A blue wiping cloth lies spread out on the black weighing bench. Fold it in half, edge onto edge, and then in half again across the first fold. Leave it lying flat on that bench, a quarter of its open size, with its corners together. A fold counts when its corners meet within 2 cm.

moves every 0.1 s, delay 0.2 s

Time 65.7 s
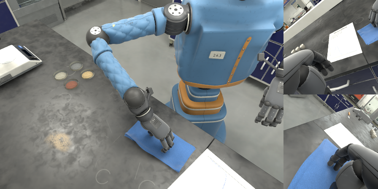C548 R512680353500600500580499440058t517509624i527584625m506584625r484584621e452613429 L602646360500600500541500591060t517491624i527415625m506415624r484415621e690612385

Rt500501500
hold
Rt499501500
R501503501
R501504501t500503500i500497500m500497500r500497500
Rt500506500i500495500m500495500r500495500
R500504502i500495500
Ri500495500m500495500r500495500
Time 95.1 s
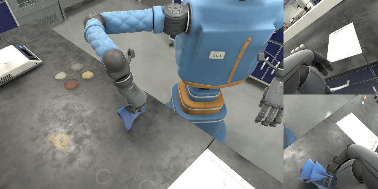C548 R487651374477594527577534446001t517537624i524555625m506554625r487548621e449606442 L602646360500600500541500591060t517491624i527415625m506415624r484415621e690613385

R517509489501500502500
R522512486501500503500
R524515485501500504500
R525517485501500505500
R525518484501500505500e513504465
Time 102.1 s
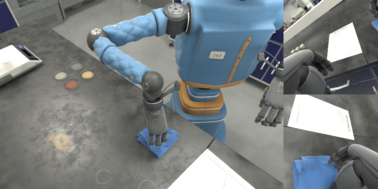C548 R510666356498595530511530405070t516503624i528590625m506590625r484590621e454611422 L602646360500600501541500591060t517491624i527415625m506415624r484415621e690613385

R498500508498518500500
R498500508498518500500
R499500507498518500500
R499500507498518500500
R499501507498518500500
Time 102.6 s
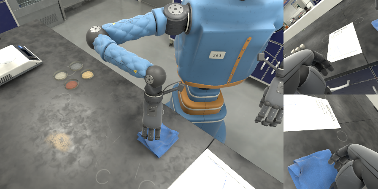C548 R509667359508596525478526406070t516503624i528590625m506590625r484590621e453611426 L602646360500600500541500591060t517491624i527415625m506415624r484415621e690613385

R499501507498518500500e502499496
R499502507499517500500
R499502506498517501500
R499504505498517501500
R500505504499516500500
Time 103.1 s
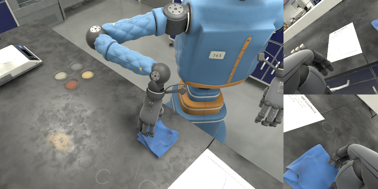C548 R508668362516597517448523418070t516503624i528590625m506590625r484590621e453611426 L602646360500600501541500591060t517491624i527415625m506415624r484415621e690613385

R500504503499514500500
R500503503499510500500
R501502502499507500500
hold
R501499501
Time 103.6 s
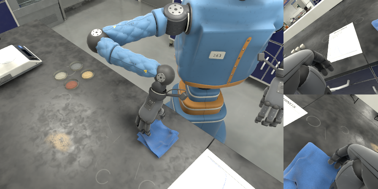C548 R508671364519598509426521436070t516503624i528590625m506590625r484590621e454613423 L602646360500600500541500591060t517491624i527415625m506415624r484415621e690613385

hold
hold
R499502500
R497505498
R496506497
R496505497
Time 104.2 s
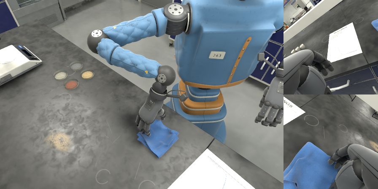C548 R508672364519598509425521437070t516503624i528590625m506590625r484590621e454613423 L602646360500600500541500591060t517491624i527415625m506415624r484415621e690613385

R496503497
R496500497
R495499496
R495499496
R496499497
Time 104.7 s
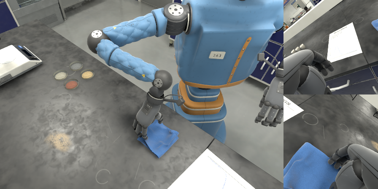C548 R505675362519598509425521437070t516503624i528590625m506590625r484590621e454614423 L602646360500600500541500591060t517491624i527415625m506415624r484415621e690613385

R496498497
R496498497
R496498497
R497496498
R499492499
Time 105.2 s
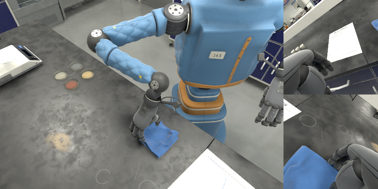C548 R502675359519598509425521437070t516503624i528590625m506590625r484590621e454614424 L602646360500600500541500591060t517491624i527415625m506415624r484415621e690613385

R501487501
R502484502
R502489502
hold
R501498501
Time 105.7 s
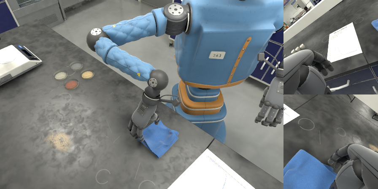C548 R501671358519598509425520437070t516503624i528590625m506590625r484590621e453612425 L602646360500600500541500591060t517491624i527415625m506415624r484415621e690613385

hold
R500498502
R499499506501500501500
R497500510502500502500
R496501514503500503500
R495502516505500505500
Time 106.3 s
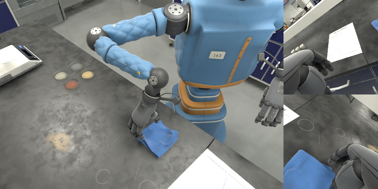C548 R501670360519598509425521437070t516503624i528590625m506590625r484590621e453612425 L602646360500600500541500591060t517491624i527415625m506415624r484415621e690613385

R496504515507500506500
R497505512507500505500
R498506508506500505500
R500507505504500504500
R501509503502500502500
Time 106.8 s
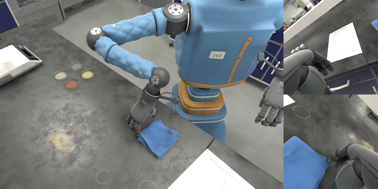C548 R498672367511598519423521439070t516503624i528590625m506590625r484590621e453613425 L602646360500600500541500591060t517491624i527415625m506415624r484415621e690613385

R500509502e503500495
R500508501
R501505500
R501503501
R501501501
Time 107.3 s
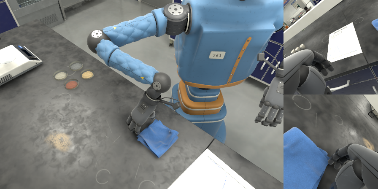C548 R498677368507597523422520440070t516503624i528590625m506590625r484590621e454613423 L602646360500600500541500591060t517491624i527415625m506415624r484415621e690613385

R500501500
R500501499
R499500498
R499500497
R498500496
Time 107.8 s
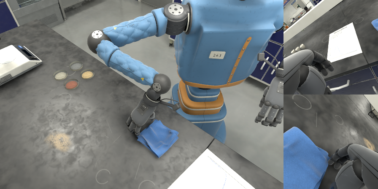C548 R497678368507597523422520440070t516503624i527588625m506590625r484590621e454614423 L602646360500600500541500591060t517491624i527415625m506415624r484415621e690613385

R498500497i500503499
hold
R500500500
R500496501i500503500
R500491502
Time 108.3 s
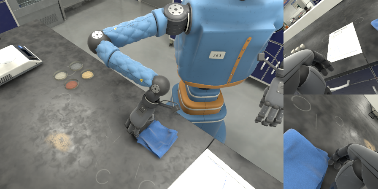C548 R497678366507597523422520440070t516503624i527589624m506590625r484590621e454614422 L602646360500600501541500591060t517491624i527415625m506415624r484415621e690613385

R500483503
R501477505i500499500
R502475509
R502477512
R502482510
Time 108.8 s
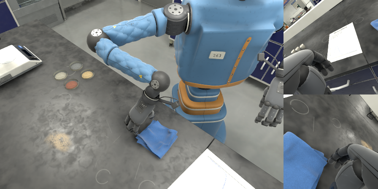C548 R496671367508597523423520440071t516503624i528591624m506590625r484590621e453611424 L602646360500600500541500591060t517491624i527415625m506415624r484415621e690613385

R502488506
R501493503
hold
hold
hold
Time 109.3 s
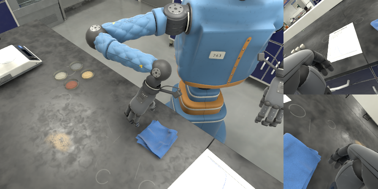C548 R497664370508597523423520440071t516503624i528590624m506590625r484590621e453610426 L602646360500600500541500591060t517491624i527415625m506415624r484415621e690613385

R501498501499498500500t501504500i499493501m500495500r500496500 L496499501499500501500t500494500i500505500m500506500r500505500
R502498500498496500500t501509500i499487501m500489500r501490500 L490499501t500488500i499510500m500511500r501511500
R502499499496493499500t500510500i499488500m500488500r501489500 L484500501498501502500t500488500i499511500m500512500r501512500e488500494
R503499499494490498500t500510500i499490500m500488500r501489499 L479501500497502503500t500494500m500507500r501507500e486501494
R504499499492487498500t500509500m500489500r501488499 L474502500497503504500t501492498i500505499r500506500
R505499499491486498500t500509500i499494500m500494500r500495500 L470502500496504505500t500500499i500503500m500502500r500502500
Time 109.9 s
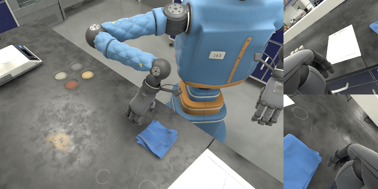C548 R497664370507598520426519435053t517510624i526579625m506581625r484582621e452610428 L597647360498600499541502591042t517482624i526424625m506424624r485424621e687613384

R505500499491486498500t500499500i500497500m500499500r500495500 L469504500495504506500t500499500i500501500m500501500r500503500
R505500498491485498500t500508498i499491498m500496499 L470504500495504506500t501489498i499508499m500504499
R505500499490485498500t500502500i500498500m500498500 L471505500495504506500t500500501i500502500m500502500
R505500499490486498500t500505500i500499500 L472505500495504507500t500496500i500504500m500502500e484510497
R505500500491486497500t501510498i500495499m500497499 L472506501495504507500t499504501i500497500
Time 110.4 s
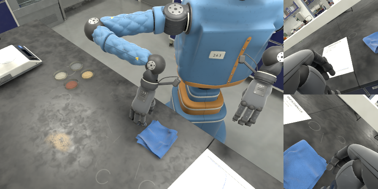C548 R499665368507600506447509416036t517519624i526571625m506571625r485571621e449608438 L581649360489599492547512587031t517476623i526429625m506428624r485429621e676617381

R506501500491485497500t500501500i500501500m500501500 L473506500494504506500i500498500
R506501500491485498500t500499500m500501500 L473506500494504507500
R506501501491486498500 L473507500495504507500
R506501501491486497500 L474508500495504506500t500501500
R506501501490485497500 L474507501494505507500e486512502
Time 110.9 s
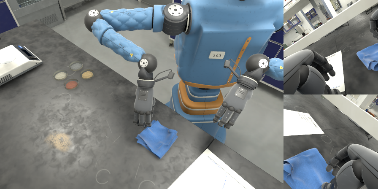C548 R502666367511599491473494404027t517525623i526569624m506569624r485571621e448606450 L564652359476596484551526582029t517476623i526430624m506430624r485430621e667624380

R505502502491485498500 L475508501494505507500
R506502502491486498500 L475508500495504506500
R507503502491486498500e500502509 L475509500495504506500
R507503503491486497500 L476510500495504507500
R507502504490485497500 L477510500495504506500
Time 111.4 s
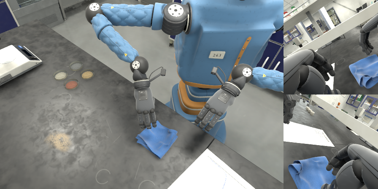C548 R505668366519596478500478402030t517524623i526570625m506570625r485571621e448603458 L549657359464590478554540574030t517476623i526430624m506430624r485430621e658631381

R507503505491485498500 L477510500495504506500
R507504505491485498500 L477511500495503506500e484514506
R508505506491486498500 L478512501496503505500
R508505508493489498500 L480511500497503504500
R508504509495491499500 L482511500498502503500
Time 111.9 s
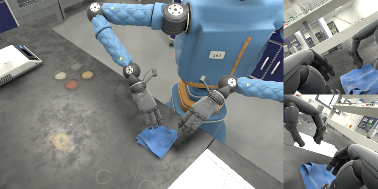C548 R509670368530590469526461412030t517524623i526570625m506570625r485571621e449605462 L535664358452584473554552566030t517476623i526430624m506430624r485430621e650640384

R507504509 L485510500
R507503508499499499500 L489509501
R505501505 L494504501
R502499502500500500500
hold
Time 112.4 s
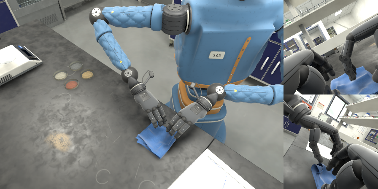C548 R513673372536587466536453419030t517524623i526570625m506570625r485571621e449611466 L525670358448581472554556563030t517476623i526430624m506430624r485430621e642646388

hold
R500501500 L502503500
R500504499 L502508500
R500507499 L501511500
R501508500 L501511501
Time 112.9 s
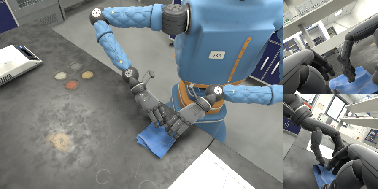C548 R514674372536587466536453419030t517524623i526570625m506570625r485571621e449612466 L524671358448581472554556563030t517476623i526430624m506430624r485430621e642647389

R501506501 L501510501e499503503
R501504501 L501508501
R501503502 L501504501
R500502502 L501502501
R500501501
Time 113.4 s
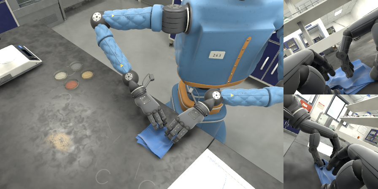C548 R514678371536587466536453419029t517524623i526570625m506570625r485571621e450615465 L524677357448581472554557563030t517476623i526430624m506430624r485430621e641649391

Rt499496501
Lt499503501
Rt499495501
Rt499494501 Lt499504501
L501501500
Rt499493501 L503501499t499505501
L504500497
Rt498492502 L505500496t499506501
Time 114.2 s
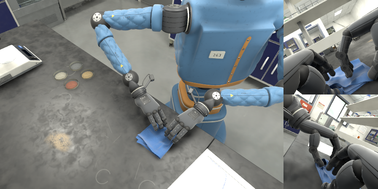C548 R514678371536587466536453419027t517526623i526570625m506570625r485571621e450616465 L525678358447580472554557563028t517474623i526430624m506430624r485430621e641650391

L506501497
Rt498491502 L506501497t498506500
Rt498491501
Rt498490501 Lt497507500
Lt496507501
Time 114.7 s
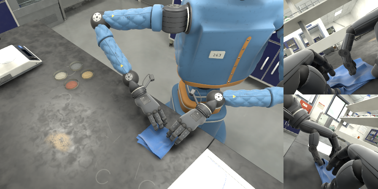C548 R514678371536587466536453419028t517526624i526570625m506570625r485571621e450616465 L526678356447580472554557563028t519475623i526430624m506430624r485430621e643650390

hold
Rt498490500 Lt496507501
Rt498489500 Lt496507501
hold
R499500502 L502502500
R498500503 Lt496508500
R496500504t498490501
R495500504
R495500504 Lt496508501
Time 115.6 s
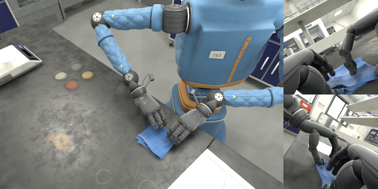C548 R514678372536587466536453419030t517523623i526570625m506570625r485571621e450616466 L526678356447580472554557563029t517475624i526430624m506430624r485430621e643650390

R495501504 Lt496508501
R496501504t497492501
Rt497493501 Lt496509501
Lt496509501
R499501501t498494501
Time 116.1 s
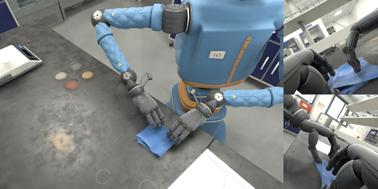C548 R511678373537587466536453419032t517521624i526570625m506570625r485571621e450615468 L526678356447580472554557563029t517476623i526430624m506430624r485430621e643650390

hold
R499500501t498494500
R499498501t498494500
R500494501 L502502499
R499489500t498496500 L502499499t497509501
R497484499t500501500 L502494500t497509501
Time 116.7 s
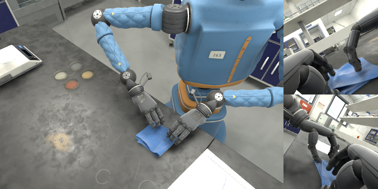C548 R511678373536587466536454419034t516520624i526570625m506570625r485571621e450614468 L526678356447580473554557563029t516476623i526430624m506430624r485430621e643650390

R496482499t501505500 L500488502
R495483499t502506500 L497483504
R494485499 L494482506t502498500e494490495
R495489499 L494484506t503493499e493491495
R498493500 L497490504e495495498
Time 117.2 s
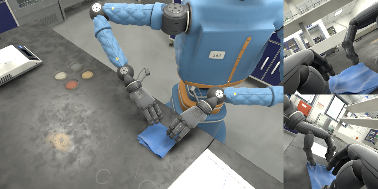C548 R508670372536587466536453419032t516522624i526570625m506570625r485571621e450607469 L526672357448581472554556563038t513485624i526430624m506430624r485430621e643648389

Lt502495499e498498500
hold
hold
hold
hold
R499500497501502500500
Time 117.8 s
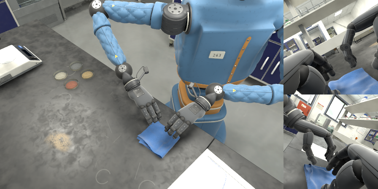C548 R507668372536587466536453419030t517523624i526570625m506570625r485571621e450604469 L524670358448581472554556563030t517477623i526430624m506430624r485430621e641645388

R496501492502504500500 L500499501
R492502486503507501500 L499499499
R490502480504509501500 L497499497501499501500
R488502476505511501500 L492500491502498501500
R486501473506512501500 L487501485502497502500
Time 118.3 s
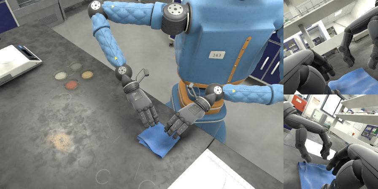C548 R504669367533588467530457415030t517523624i526570625m506570625r485571621e449604466 L524670357448581472553556563030t517477623i526430624m506430624r485430621e641645388

R486501473506513501500 L484500480503496502500
R488502475506513501500 L483500478503495502500
R489502477506513501500 L484500479503495503500e474492504
R490503480506512501500 L486501482504495503500e476489503
R493503485505511501500 L490502487503496502500e480491503
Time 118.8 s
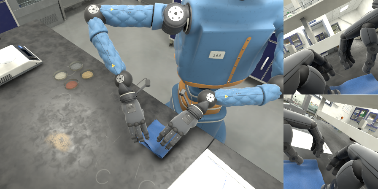C548 R496671353525592471509468406030t517523624i526570625m506570625r485571621e448602453 L515671347447581473547554570030t517477623i526430624m506430624r485430621e631644390

R495505490504510501500 L494503493502497502500e486495503
R497505494503507501500 L497503496
R499505497 L499503498500499500500
R501503499500501500500
hold
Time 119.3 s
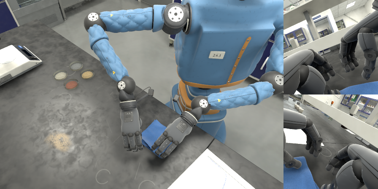C548 R492675346520595475493476403030t517523624i526570625m506570625r485571621e448607446 L510673341446580474541552575030t517477623i526430624m506430624r485430621e622640392

hold
hold
R500502501 L501501501
R500505500 L501504501
R501507500 L501506502
R502506501 L501507502
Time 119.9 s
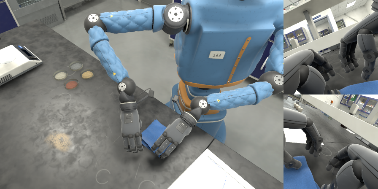C548 R492676346520595475492476403030t517523624i526570625m506570625r485571621e448608445 L510674341446580474541552575030t517477623i526430624m506430624r485430621e622641392

R501504502 L501506501
R501503502 L501503501
L501502501
R501503501t500499500 L501502501
hold
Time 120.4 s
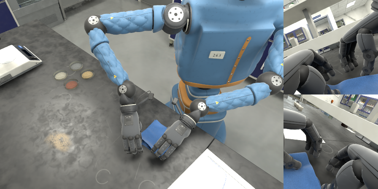C548 R492679346520595475492476403029t517524624i526570625m506570625r485571621e449609444 L510678341446580474541552575029t517476623i526430624m506430624r485430621e621643394

Rt500498500 L501501500t499502501
Lt499503501
hold
Rt499497500 Lt498505501
Rt499496500 L502500500
L503500499t498506501
L504501497t498506501
Rt499496501 L505501496t498507501
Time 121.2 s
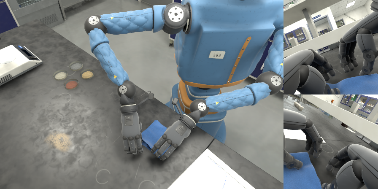C548 R492680346520595475492476403028t517525623i526570625m506570625r485571621e449609443 L510678342446580474541552575027t517474623i526430624m506430624r485430621e621643394

L506501496
L506501496
Rt499495501 L505501497t497507501
L505501497
hold
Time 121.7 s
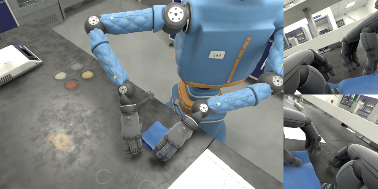C548 R492679346520595475492476403029t517525623i526570625m506570625r485571621e449609443 L512678340446580474541552575028t518475624i526430624m506430624r485430621e622643393

Lt496507500
Rt499495501
Lt496508500
hold
Rt499494502 Lt496507500
Lt495507501
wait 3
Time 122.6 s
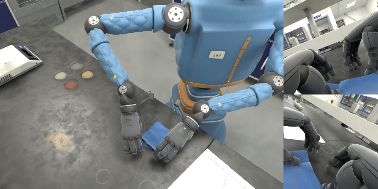C548 R492679346520595475492476403029t517524624i526570625m506570625r485571621e449609443 L512678339446580474541552575030t517476623i526430624m506430624r485430621e623643393

Rt498493500
hold
L503501499t496508500
hold
L502500499
Rt498493500 L502500500
hold
L502500500
Lt498506501
Lt498505501
L502499500
hold
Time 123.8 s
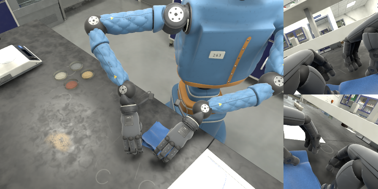C548 R493679345520595475492476403030t517523623i526570625m506570625r485571621e449609443 L512677339446580474541552575031t516478624i526430624m506430624r485430621e623643393

Lt499504500
Lt499503500
Rt498493501
Lt499502500
hold
Lt500501500
Rt499493502 L502499501
L502498501
Lt499501500
Rt498493501 L501497500
hold
